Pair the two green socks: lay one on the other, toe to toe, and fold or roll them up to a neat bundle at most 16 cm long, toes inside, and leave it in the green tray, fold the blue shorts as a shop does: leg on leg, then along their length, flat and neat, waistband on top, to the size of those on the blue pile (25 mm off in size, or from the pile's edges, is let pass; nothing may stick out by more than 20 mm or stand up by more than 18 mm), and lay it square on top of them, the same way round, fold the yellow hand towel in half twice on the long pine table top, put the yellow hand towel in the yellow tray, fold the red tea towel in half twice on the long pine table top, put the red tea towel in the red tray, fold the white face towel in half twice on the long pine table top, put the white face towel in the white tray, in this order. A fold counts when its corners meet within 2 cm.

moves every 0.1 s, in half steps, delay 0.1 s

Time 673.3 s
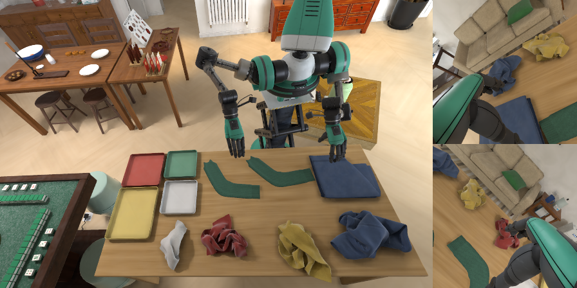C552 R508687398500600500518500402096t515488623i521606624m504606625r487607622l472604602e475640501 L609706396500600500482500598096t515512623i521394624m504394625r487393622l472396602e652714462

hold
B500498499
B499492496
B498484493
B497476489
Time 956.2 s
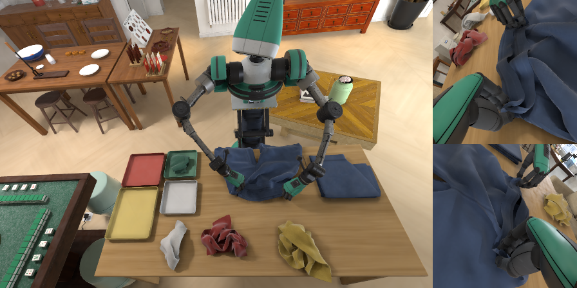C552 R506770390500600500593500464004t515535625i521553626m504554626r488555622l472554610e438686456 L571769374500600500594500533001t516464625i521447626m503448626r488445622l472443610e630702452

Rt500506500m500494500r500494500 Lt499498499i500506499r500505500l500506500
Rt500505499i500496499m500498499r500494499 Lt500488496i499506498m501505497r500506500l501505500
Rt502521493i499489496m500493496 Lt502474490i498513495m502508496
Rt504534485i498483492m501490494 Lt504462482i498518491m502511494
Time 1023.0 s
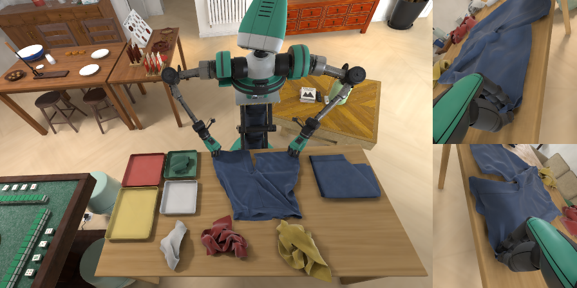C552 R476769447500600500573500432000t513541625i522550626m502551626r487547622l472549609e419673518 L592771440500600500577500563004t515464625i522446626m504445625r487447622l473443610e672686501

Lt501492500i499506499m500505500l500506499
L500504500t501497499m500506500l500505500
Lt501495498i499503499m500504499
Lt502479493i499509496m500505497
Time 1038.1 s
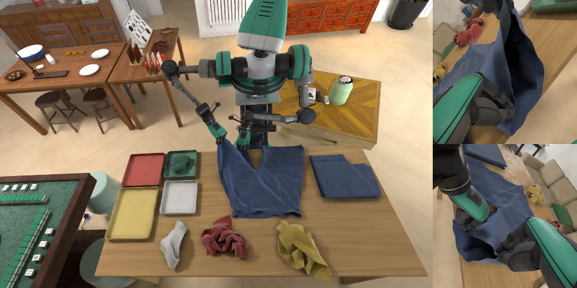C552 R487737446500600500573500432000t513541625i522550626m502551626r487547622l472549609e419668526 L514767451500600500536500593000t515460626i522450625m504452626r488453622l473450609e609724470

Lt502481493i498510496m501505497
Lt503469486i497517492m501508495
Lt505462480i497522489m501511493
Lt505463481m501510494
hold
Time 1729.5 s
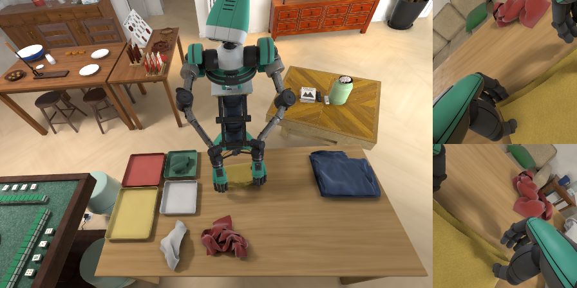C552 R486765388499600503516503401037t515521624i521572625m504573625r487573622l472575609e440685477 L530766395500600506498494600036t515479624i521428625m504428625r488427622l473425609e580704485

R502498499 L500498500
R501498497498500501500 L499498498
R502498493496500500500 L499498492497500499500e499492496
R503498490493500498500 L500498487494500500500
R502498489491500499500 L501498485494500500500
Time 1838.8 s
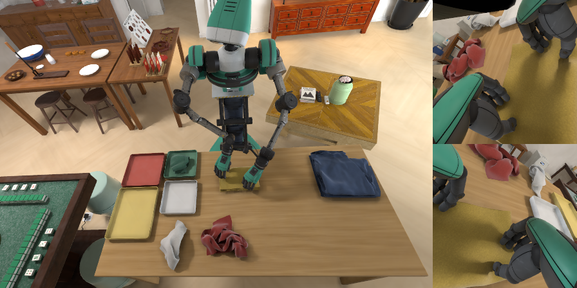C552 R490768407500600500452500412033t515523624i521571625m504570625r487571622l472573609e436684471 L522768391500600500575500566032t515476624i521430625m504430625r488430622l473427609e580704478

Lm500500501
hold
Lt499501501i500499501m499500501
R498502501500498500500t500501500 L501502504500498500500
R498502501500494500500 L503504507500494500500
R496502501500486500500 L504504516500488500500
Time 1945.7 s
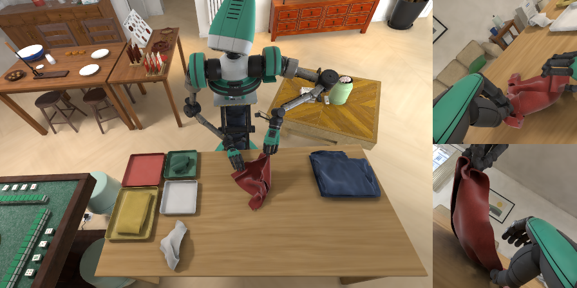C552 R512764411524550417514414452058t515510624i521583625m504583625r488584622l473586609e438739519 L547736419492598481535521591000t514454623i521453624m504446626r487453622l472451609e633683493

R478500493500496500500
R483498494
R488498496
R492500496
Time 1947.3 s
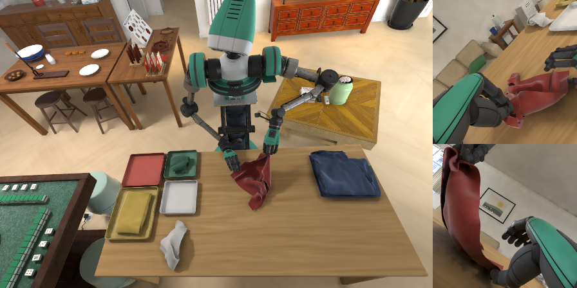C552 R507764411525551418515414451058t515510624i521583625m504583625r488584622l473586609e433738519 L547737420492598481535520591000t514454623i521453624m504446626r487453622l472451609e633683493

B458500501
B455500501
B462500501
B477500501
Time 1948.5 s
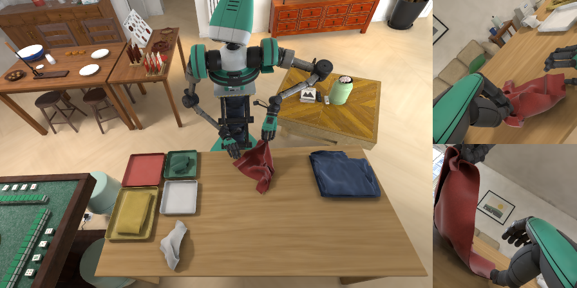C552 R508764433526550417515414452058t515510624i521583625m504583625r488584622l473586609e433738541 L548736443492598481535521592000t514454623i521453624m504446626r487453622l472451609e634683516

hold
hold
hold
R499498503503500501500t500504500i500497500m500497500r500497500l500498500 L503502501
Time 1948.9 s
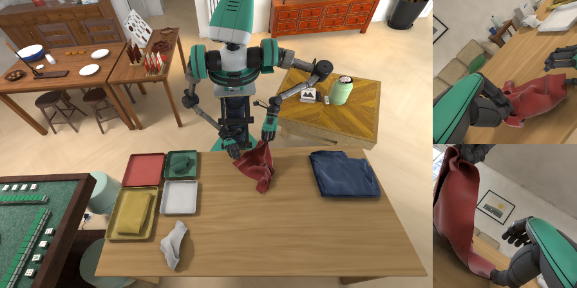C552 R508764432525550417515414452058t515510624i521583625m504583625r488584622l473586609e433738540 L548736442492598481535521592000t514454623i521453624m504446626r487453622l472451609e634683515

R499496503507502502500m500499500r500496500l500496500 L506508498500498500500
R498492507512502504500t500512499i500494500m500497499 L509516497498496501500
R498488511517504506500t500501500i500499500m500499500 L514520497
R496484512522504507500t500508499i500495500m500497500 L516524498498496501500
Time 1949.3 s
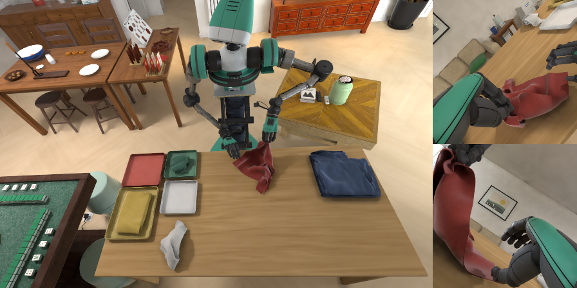C552 R508763433523556421516417446048t515517624i521579625m504581625r488580622l473582609e435738544 L549739441492598480533521592000t514454623i521453624m504446626r487453622l472451609e634683516

R494480513526504507500t500496501i500501501m500499501 L518528497498494501500
R493478511526506507500 L521532499496494500500
R496482508527506509500i500502500 L521532499496494500500
R497488503531504510500t500498500 L521532499496494501500
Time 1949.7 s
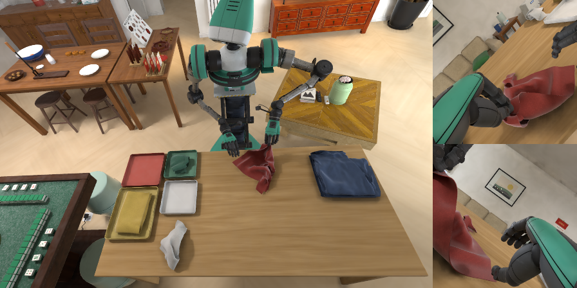C552 R506759436517571432517430431049t515516625i521579626m504580626r488580622l473582609e441739553 L553745441493597478530523593000t514454623i521453624m504446626r487453622l472451609e634684518

R498488501533504507500 L520532501498494501500
R499488498533504507500 L518532504498494501500
R500490496531504508500 L518530504498492501500
R501490491531504508500 L521530505497492499500
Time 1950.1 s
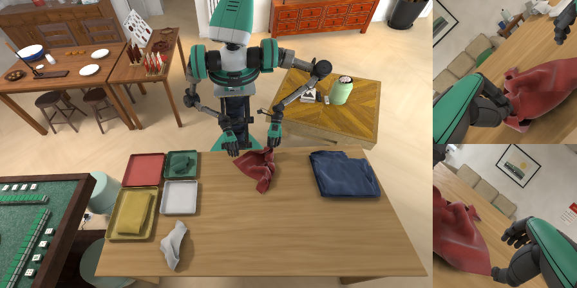C552 R506758437511586450518448416050t515515624i521579625m504580626r488580622l473582609e435738543 L557752441493597476525525594000t514454623i521453624m504446626r487453622l472451609e635685520

R500490489532504505500 L519530506497494499500
R500492487532504505500 L517528506498494501500
R501492485530504506500 L515528507498494501500
R503492484527504505500 L515524505498496501500
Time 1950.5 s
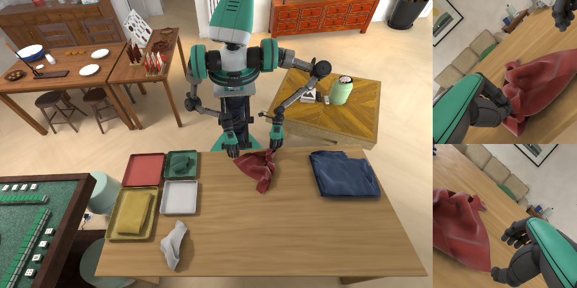C552 R506757435506595470517470406050t515515624i521579625m504580626r488580622l473582609e438738532 L561758442494596474520526594000t514454623i521453624m504446626r487453622l472451609e635686522

R503494484523504504500 L511520507498496501500
R500498489517502504500 L508514505
R500498494510502503500 L505508502
R500498496504500500500
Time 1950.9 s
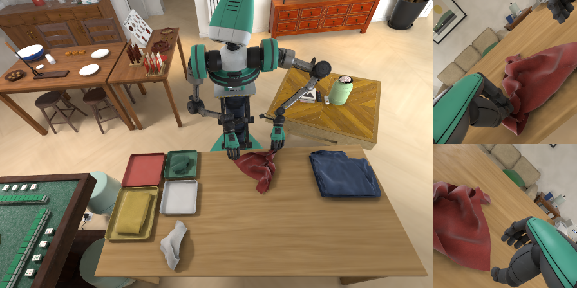C552 R506756433502599485516485402050t515515624i521579625m504580626r488580622l473582609e444738523 L563762443495596473518527594000t514453623i521453624m504446626r487453622l472451609e635687523

L501500502
hold
L500500500
hold
R499502503503498501500
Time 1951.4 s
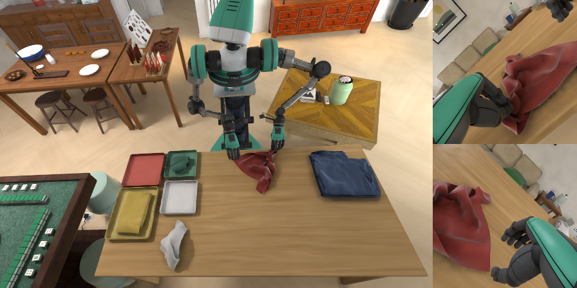C552 R506756433503599486516486402050t515515624i521579625m504580626r488580622l473582609e444738522 L564762443495596473518527594000t514453623i521453624m504446626r487453622l472451609e635687524

R498506505505496502500
R496514508510490503500
R497522510517484504500
R496526512519480506500
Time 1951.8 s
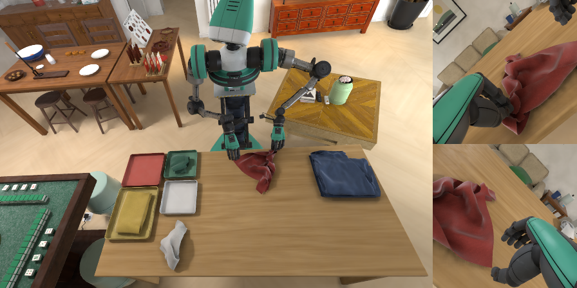C552 R506758434501600492522492403050t515515624i521579625m504580626r488580622l473582609e444737522 L564762443495596473518527594000t514453623i521453624m504446626r487453622l472451609e635687524

R494530513521478505500
R496530512517482504500
R498526507511490502500
R500524504
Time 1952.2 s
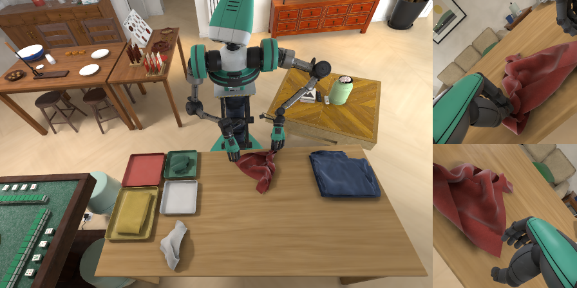C552 R505764437498600505535505406050t515515624i521579625m504580626r488580622l473582609e442736519 L564762443495596473518527594000t514453623i521453624m504446626r487453622l472451609e635687524

R499522503503498501500
R500520500
R500516500
R500514500
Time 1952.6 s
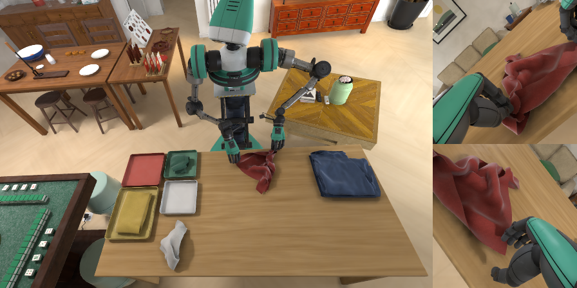C552 R505769437497600507536508407050t515515624i521579625m504580626r488580622l473582609e442736519 L564762443495596473518527594000t514453623i521453624m504446626r487453622l472451609e635687524

R500510500
R500506500
hold
hold
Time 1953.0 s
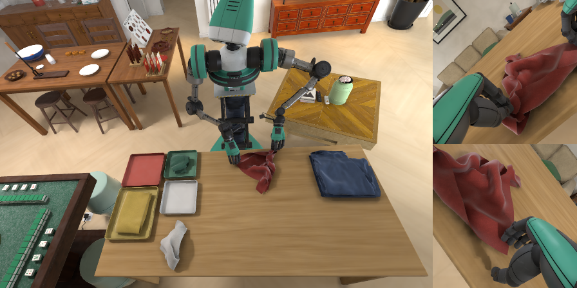C552 R505771437497600507536507407050t515515624i521579625m504580626r488580622l473582609e442736520 L564762443495596473518527594000t514453623i521453624m504446626r487453622l472451609e635687524

R501500502
R500500506500502500500 L501498502
R499500513500504500500 L500498504
R499500520500506500500m500499499 L500496504
R498500524500508500500 L500496506
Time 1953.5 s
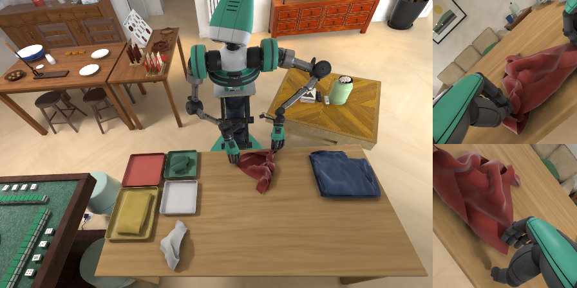C552 R504771439497600507534507406050t515515624i521579625m504580626r488580622l473582609e442737521 L564762444495596473518527594000t514453623i521453624m504446626r487453622l472451609e635687524

R500500528500510500500 L500496506
R499500530500510500500 L498496507
R499500530500510500500m500501501 L498496507
R498502529500510500500 L500496506
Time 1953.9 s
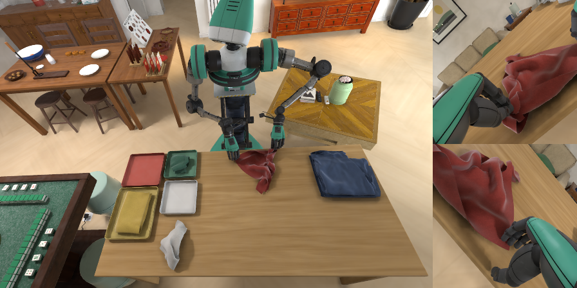C552 R504771445498600507528507404050t515515624i521579625m504579625r488580622l473582609e441738526 L564761445495596473518527594000t514453623i521453624m504446626r487453622l472451609e636686525

R498500529500508500500 L500496506
R499500530500508500500 L500496506
R499502530500510500500e494502519 L500496506
R499500530501510502500 L501496508
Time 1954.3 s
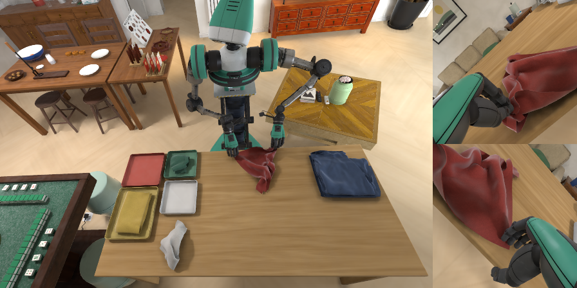C552 R504771451499600506521506402050t515515624i521580625m504580626r488580622l473582609e441739531 L564761447495596473518527594000t514453623i521453624m504446626r487453622l472451609e636686525

R498500529503510501500m500499500 L501496508
R498500524502508499500 L500496506
R500500522500506500500 L500496504
R499500515500504500500 L499498503
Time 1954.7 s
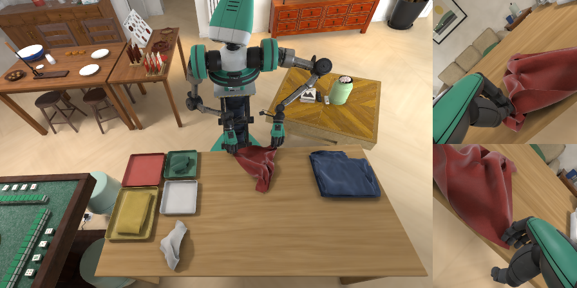C552 R504771457499600507514507401050t515515624i521580625m504579626r488580622l473582609e440739535 L564760448495596473518527594000t514453623i521453624m504446626r487453622l472451609e637685526

R499500509 L499500503
R500500504500502500500
Rm499500499
hold
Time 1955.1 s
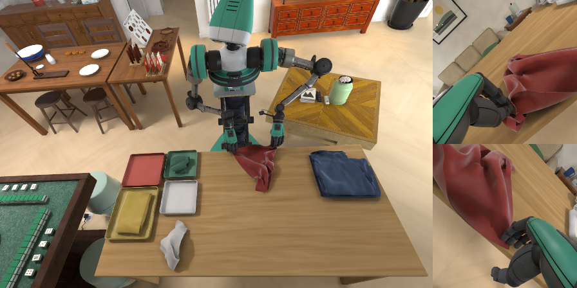C552 R504771459499600506512506401050t515515624i521580625m504579625r488580622l473582609e440740537 L564760448495596473518527594000t514453623i521453624m504446626r487453622l472451609e637685526

hold
L500498500
Rm501500501
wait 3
R502498499498500501500t500502500i500498500m500498500r500498500l500499500
R502496499496500500500t500505500i500495500m500495500r500495500l500496500
R503494501489500498500
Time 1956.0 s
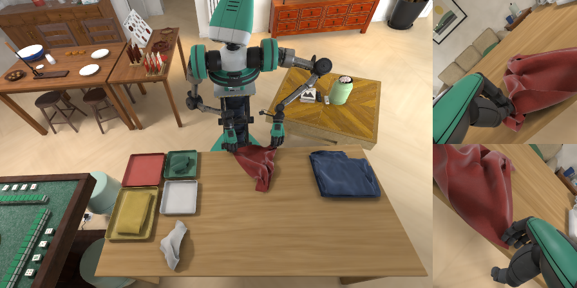C552 R504771459499600506512506401049t515515624i521579625m504579625r488580622l473582609e440740537 L564760448495596473518527594000t514453623i521453624m504446626r487453622l472451609e637685526

R503492501482500496500t500505500i500498500m500498500r500494500l500493500
R504490499475500496500t500501500i500499500m500499500r500499500l500499500
R504490499471500496500i500499500l500499500
R504494500469500497500
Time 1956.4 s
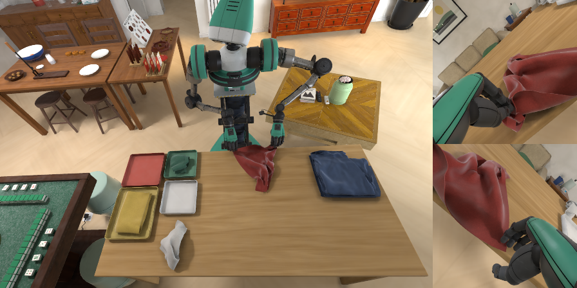C552 R505769458501600494512493401040t515520625i521575625m504575625r488574622l473576609e438739541 L564760448495596473518527594000t514453623i521453624m504446626r487453622l472451609e637685526

R504498500469500497500
R506502498466500496500
R504506499464500494500
R504506499464500494500
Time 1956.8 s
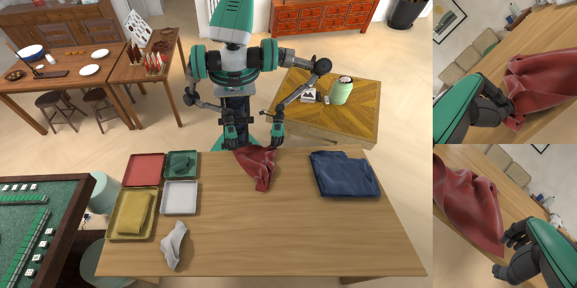C552 R506769457503595470512470405040t515519625i521574625m504574625r488575622l473577609e434738548 L564760448495596473518527594000t514453623i521453624m504446626r487453622l472451609e637685526

R504508499462500495500e494494530
R504510499462500495500e498496524
R504512499464500494500e501498521
R504514499466500496500e504500511
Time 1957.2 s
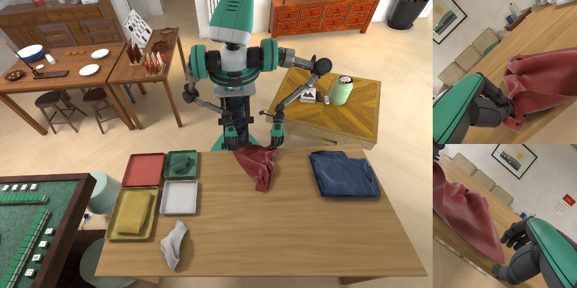C552 R507770456507584446510445417040t515519625i521574625m504574625r488575622l473577609e433737555 L564760448495596473518527594000t514453623i521453624m504446626r487453622l472451609e637685526

R504514499469500497500
R504512499473500497500
R502510495480500497500
R500512496486500497500
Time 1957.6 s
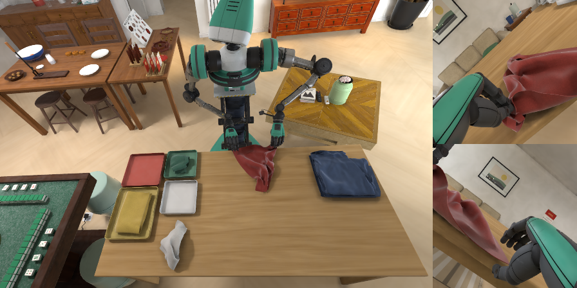C552 R508772455509569428509428431040t515519625i521574625m504574625r488575622l473577609e433737555 L564760448495596473518527594000t514453623i521453624m504446626r487453622l472451609e637685526

R501514497490500497500
R501516497493500498500
R501516497496500500500
R499516498
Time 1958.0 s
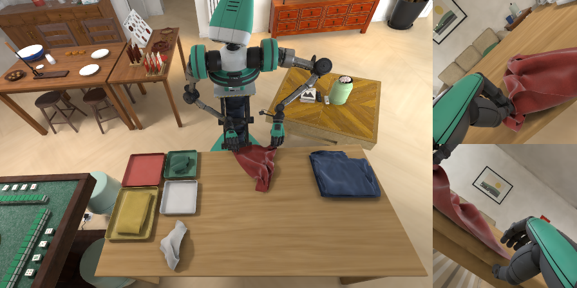C552 R508775454510563423508422438040t515519625i521574625m504574625r488575622l473577609e434738552 L564760448495596473518527594000t514453623i521453624m504446626r487453622l472451609e637685526

R499514498498500501500
R500508500
R502504499
hold
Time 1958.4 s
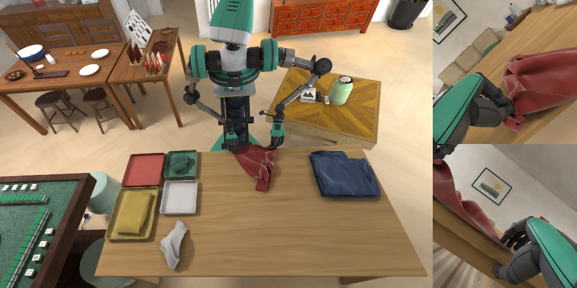C552 R508778453510561422508421439040t515519625i521574625m504574625r488575622l473577609e434738551 L564760448495596473518527594000t514453623i521453624m504446626r487453622l472451609e637685526

hold
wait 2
R498498501500498500500
R496496501500496500500
R493492498500492500500
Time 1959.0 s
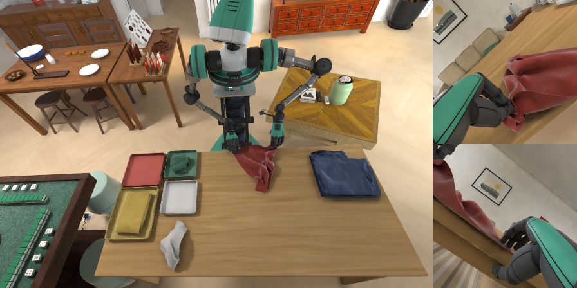C552 R508778453510561422508421439040t515519625i521574625m504574625r488575622l473577609e434738551 L564760448495596473518527594000t514453623i521453624m504446626r487453622l472451609e637685526

R490488497500486500500
R490488495500484500500
R490492497500482500500
R490498497500482500500
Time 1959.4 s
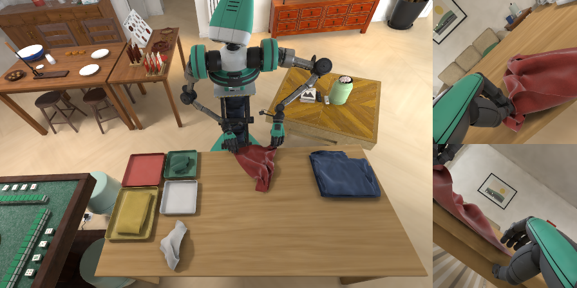C552 R507776453517562423513421440040t515519625i521574625m504574625r488575622l473577609e429736549 L564760448495596473518527594000t514453623i521453624m504446626r487453622l472451609e637685526

R490504497500484500500
R490508497500488500500
R492510496500490500500
R495510498500492500500t499501500
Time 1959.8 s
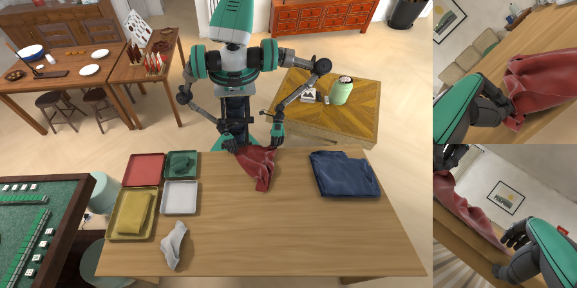C552 R505776453525562426520421442041t516519625i521574625m504574625r488575622l473577609e422733546 L564760448495596473518527594000t514453623i521453624m504446626r487453622l472451609e637685526

R497508499
hold
hold
R501502502
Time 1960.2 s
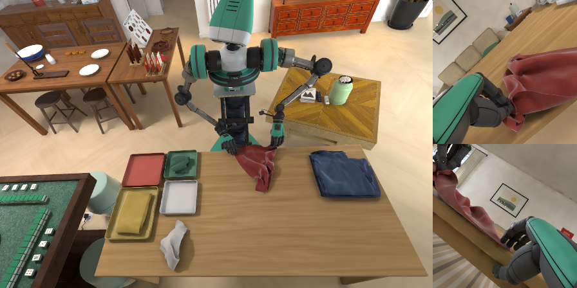C552 R504778452528562426522421443040t515519625i521575625m504575625r488575622l473577609e421733545 L564760448495596473518527594000t514453623i521453624m504446626r487453622l472451609e637685526

R499502503
R498500507
R499500509
R498500511
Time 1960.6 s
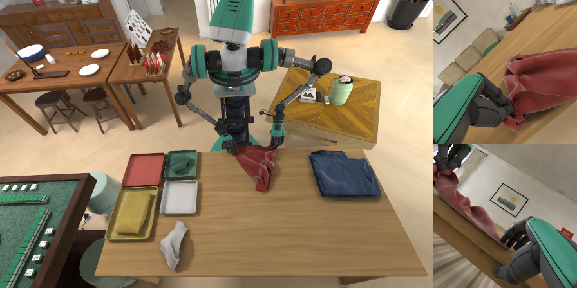C552 R504778453528562426522421443041t515520625i521575625m504575626r488575622l473577609e420732545 L564760448495596473518527594000t514453623i521453624m504446626r487453622l472451609e637685526

R498500511i500498500
R496500512
R497500514m499498499
R498500511
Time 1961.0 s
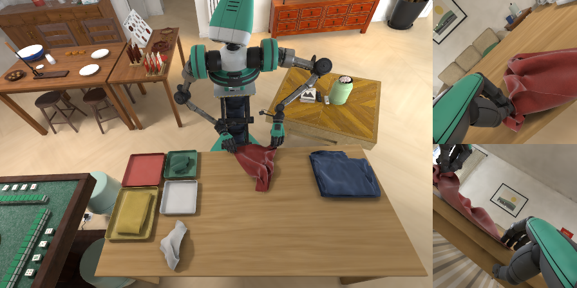C552 R504778456528562426522421443041t515520625i521575626m504575626r488575622l473577609e420732546 L564760448495596473518527594000t514453623i521453624m504446626r487453622l472451609e637685526

R497500510i500498500
R498500507
Rm501499500
hold
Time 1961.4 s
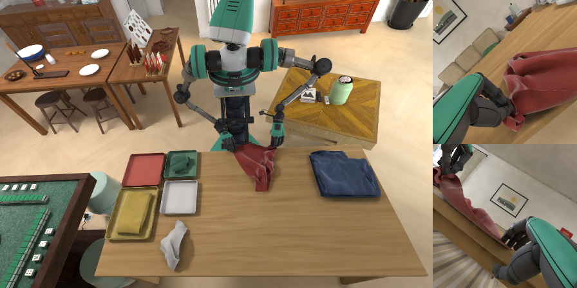C552 R503778458528562426522421443040t515520625i521575626m503574625r488575622l473577609e419731547 L564760448495596473518527594000t514453623i521453624m504446626r487453622l472451609e637685526

R500502500i500498500
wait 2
R500500500t500503500i500495499m500497500r500496500l500498500
Rt500505500i500493500m500495500r500494500l500496500
Rt500505500
Rt500505500i500494500m500495500r500494500l500496500
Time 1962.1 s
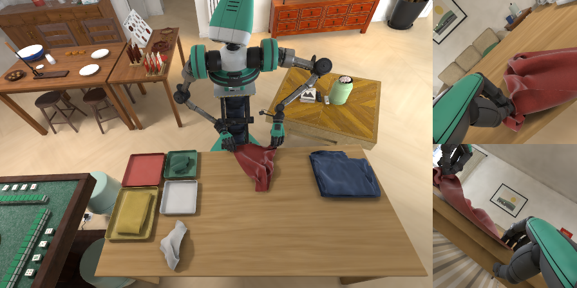C552 R503778458528561426522421443035t515523625i521573626m504573625r488571622l473574609e419731547 L564760448495596473518527594000t514453623i521453624m504446626r487453622l472451609e637685526

Rt500505500i500498499m500494500r500494500l500495500
Rt500505500r500494500
Rt500505500m500498499r500499500l500495500
Rt500505500l500495500
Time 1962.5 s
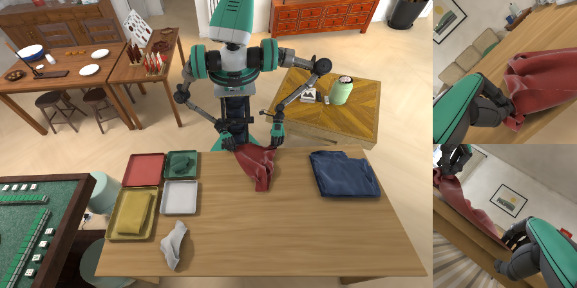C552 R503777458528561426522421443028t515528625i521572625m504571626r488566622l472569609e419731547 L564760449495596473518527594000t514453623i521453624m504446626r487453622l472451609e637685526

Rt500504500r500500499l500495500
Rt500504500i500499500m500499500l500494500
Rt500504500i500499500l500494500
Rt500504500l500494500
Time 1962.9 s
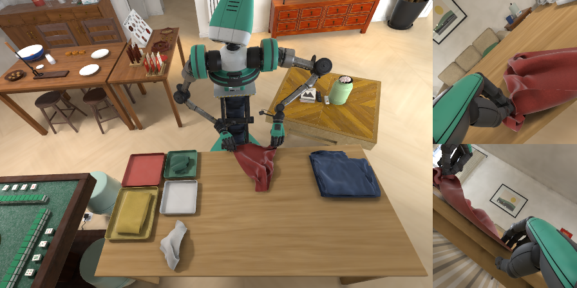C552 R503778458528561426522421443024t515533625i521572625m504572626r488567622l472562609e419731547 L564760448495596473518527594000t514453623i521453624m504446626r487453622l472451609e637685526

Rt500504500i500499500l500494500
Rt500504500l500494500
Rt500504500m500498499l500494500
Rt500504500l501499499
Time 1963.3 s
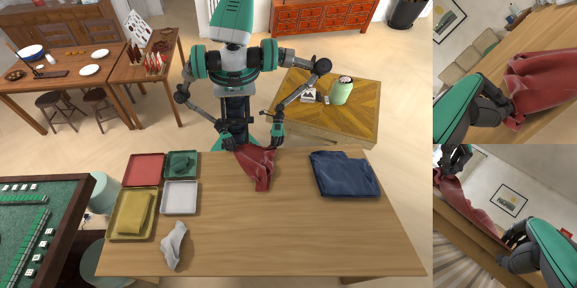C552 R503778458528561426522421443020t515538625i521573626m504573626r488567622l472556610e419731547 L564760449495596473518527594000t514453623i521453624m504446626r487453622l472451609e637685526

Rt500505500l501500499
Rt500506500m500499500
Rm500499500
Rt500504500
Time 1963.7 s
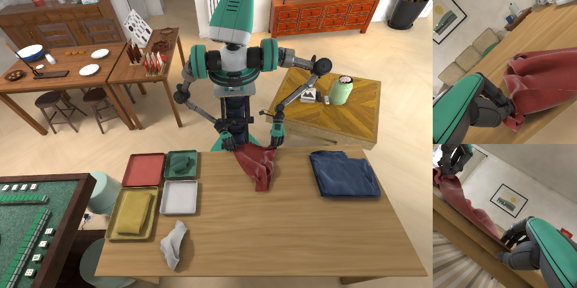C552 R503778458528561426523421443014t515544625i521573626m504572626r488567622l473556609e419731547 L564760448495596473518527594000t514453623i521453624m504446626r487453622l472451609e637685526

Rt500501499i500498500l500512500
Rt500507497i500493499m500495499l500510500
Rl500508500
Rm500495499
